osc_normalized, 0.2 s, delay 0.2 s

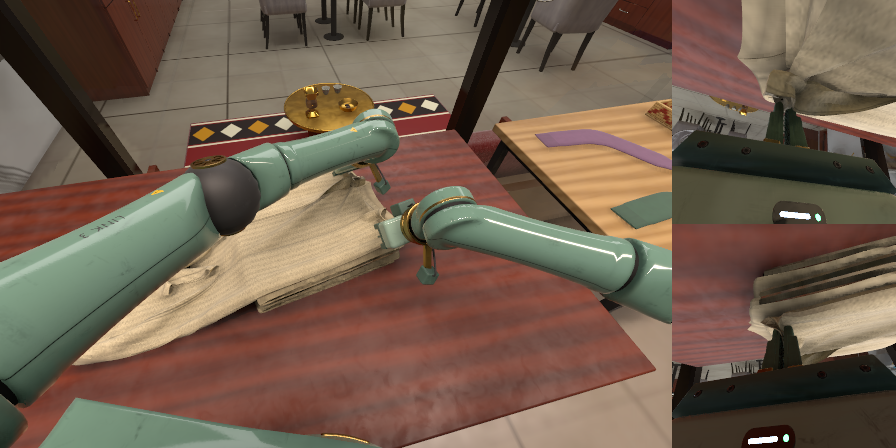R 510 -47 84, 49 31 -82, -53 85 0, 3. L 682 66 87, 49 31 -82, -53 85 0, 4. Base. Head 8 52. Camera 144 10 556, 61 9 -79, 14 -99 0

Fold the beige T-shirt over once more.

[0.011, -0.026, 0.000, -0.006, 0.000, -0.001, 0.99, 0.006, -0.028, -0.007, 0.002, 0.001, -0.008, 0.97, 0.000, 0.000, 0.000, 0.000, 0.000]
